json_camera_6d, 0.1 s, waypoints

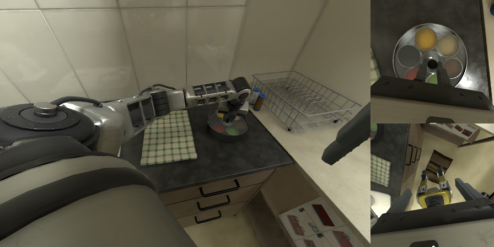R 204 60 119, 0 73 68, 70 49 -52, 110. L 203 -22 660, 8 46 88, 97 17 -18, 23. Base. Head 46 43. Camera 1363, 0 -73 -68
{"right": {"position": [0.204, 0.060, 0.119], "rotation": [0.717, -0.476, 0.509, 0.697, 0.490, -0.524], "gripper": 0.110}, "left": {"position": [0.203, -0.022, 0.660], "rotation": [0.229, -0.871, 0.435, 0.970, 0.166, -0.178], "gripper": 0.023}, "base": [0.000, 0.000, 0.000], "head": [0.800, 0.752]}

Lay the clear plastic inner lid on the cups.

{"right": {"position": [0.203, 0.060, 0.120], "rotation": [0.717, -0.476, 0.509, 0.697, 0.490, -0.524], "gripper": 0.110}, "left": {"position": [0.203, -0.022, 0.660], "rotation": [0.226, -0.875, 0.429, 0.970, 0.162, -0.181], "gripper": 0.044}, "base": [0.000, 0.000, 0.001], "head": [0.789, 0.762]}
